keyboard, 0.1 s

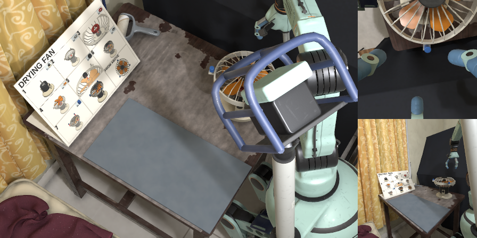R 281 1367 1025, 0 100 0, -27 -1 96, 85, tips 0 -51 147, 44 25 147, -43 25 147. Base. Camera 1664, -2 88 48, 100 2 0

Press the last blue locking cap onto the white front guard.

> d2 r4 s3 z5
